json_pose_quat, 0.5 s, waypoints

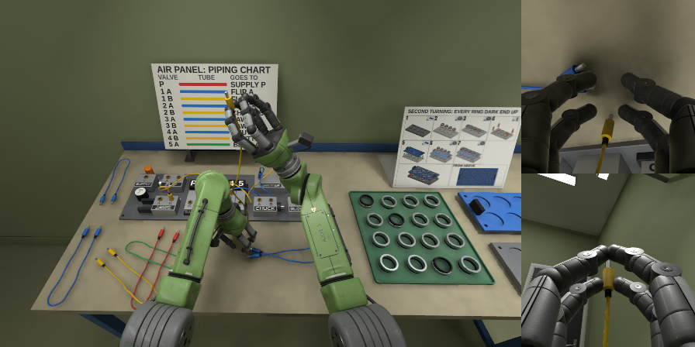R 554 41 478, 19 60 78, 93 -36 6, 0, tips 18 -5 147, 18 6 148, -18 12 147, -18 -13 147. L 506 61 34, -4 -23 -97, 44 87 -22, 22, tips 18 19 146, 18 -19 147, -18 -19 146, -18 19 146. Base. Head 0 46. Camera 114 0 741, 70 0 -72, 0 -100 0
{"right": {"position": [0.554, 0.041, 0.478], "rotation": [0.525, -0.258, -0.208, -0.784], "gripper": 0.000, "thumb": [0.018, -0.005, 0.147], "index": [0.018, 0.006, 0.148], "middle": [-0.018, 0.012, 0.147], "ring": [-0.018, -0.013, 0.147]}, "left": {"position": [0.506, 0.061, 0.034], "rotation": [0.006, 0.226, 0.967, -0.115], "gripper": 0.022, "thumb": [0.018, 0.019, 0.146], "index": [0.018, -0.019, 0.147], "middle": [-0.018, -0.019, 0.146], "ring": [-0.018, 0.019, 0.146]}, "base": [0.000, 0.000, 0.000], "head": [0.000, 0.798]}

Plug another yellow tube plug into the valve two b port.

{"right": {"thumb": [0.018, 0.001, 0.144], "index": [0.018, -0.004, 0.143], "middle": [-0.018, 0.003, 0.144], "ring": [-0.018, -0.004, 0.144]}, "left": {"position": [0.519, 0.071, 0.033], "rotation": [0.026, 0.348, 0.925, -0.152]}}
